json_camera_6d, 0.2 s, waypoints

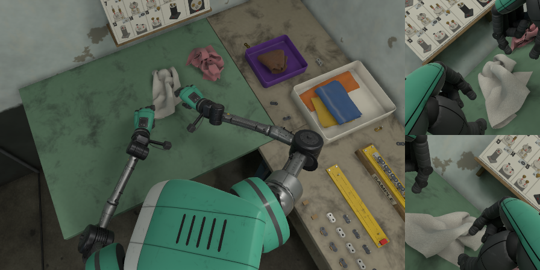R -90 -145 1301, -35 0 94, -60 -77 -22, 18, tips 15 23 124, 15 70 125, 6 43 74, -10 40 66, -22 40 59. L -200 -80 1280, 4 -17 99, -5 98 17, 18, tips 15 -24 124, 15 -70 125, 6 -43 74, -10 -40 66, -21 -39 60. Base. Camera 2042, 0 -39 -92
{"right": {"position": [-0.090, -0.145, 1.301], "rotation": [-0.718, 0.642, -0.268, -0.602, -0.767, -0.223], "gripper": 0.018, "thumb": [0.015, 0.023, 0.124], "index": [0.015, 0.070, 0.125], "middle": [0.006, 0.043, 0.074], "ring": [-0.010, 0.040, 0.066], "little": [-0.022, 0.040, 0.059]}, "left": {"position": [-0.200, -0.080, 1.280], "rotation": [0.998, 0.053, -0.030, -0.047, 0.985, 0.168], "gripper": 0.018, "thumb": [0.015, -0.024, 0.124], "index": [0.015, -0.070, 0.125], "middle": [0.006, -0.043, 0.074], "ring": [-0.010, -0.040, 0.066], "little": [-0.021, -0.039, 0.060]}, "base": [0.000, 0.000, 0.000]}

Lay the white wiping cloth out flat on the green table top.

{"right": {"position": [-0.097, -0.125, 1.309], "rotation": [-0.718, 0.644, -0.264, -0.579, -0.763, -0.287], "gripper": 0.019, "thumb": [0.015, 0.023, 0.124], "index": [0.015, 0.070, 0.125], "middle": [0.006, 0.043, 0.074], "ring": [-0.010, 0.041, 0.066], "little": [-0.021, 0.040, 0.059]}, "left": {"position": [-0.198, -0.072, 1.290], "rotation": [0.998, 0.054, -0.026, -0.047, 0.973, 0.227], "gripper": 0.019, "thumb": [0.015, -0.024, 0.124], "index": [0.015, -0.070, 0.125], "middle": [0.006, -0.044, 0.073], "ring": [-0.010, -0.040, 0.066], "little": [-0.021, -0.039, 0.059]}, "base": [0.000, 0.000, 0.000]}
